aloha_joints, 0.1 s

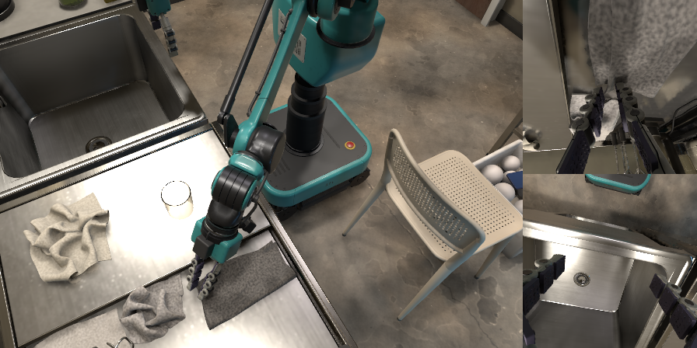R joints -23 29 124 0 90 23, 530 35 113, 0 0 -100, 0 100 0, 116. L joints 38 66 118 8 61 -17, 714 665 12, 46 20 -87, -39 92 0, 19. Torso joints 201. Camera 735 978 856, -26 -49 -83, -88 47 0
[0.657, 1.144, 2.055, 0.145, 1.062, -0.294, 0.16, -0.401, 0.498, 2.165, 0.000, 1.569, 0.401, 1.00, 0.201]

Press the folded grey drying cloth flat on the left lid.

[0.640, 1.127, 2.101, 0.136, 1.062, -0.274, 0.16, -0.403, 0.499, 2.164, -0.001, 1.570, 0.403, 1.00, 0.201]
